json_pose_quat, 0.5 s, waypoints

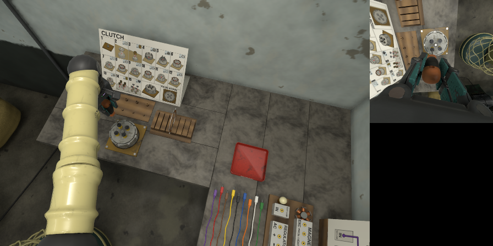R 804 -139 279, 1 3 -100, -98 22 -1, 31. Base. Camera 543 -581 1071, 37 17 -91, 41 -91 0
{"arm": {"position": [0.804, -0.139, 0.279], "rotation": [0.015, -0.625, 0.780, 0.008], "gripper": 0.031}, "base": [0.000, 0.000, 0.000]}

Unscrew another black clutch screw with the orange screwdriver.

{"arm": {"position": [0.804, -0.140, 0.279], "rotation": [0.015, -0.102, 0.995, -0.007], "gripper": 0.000}}
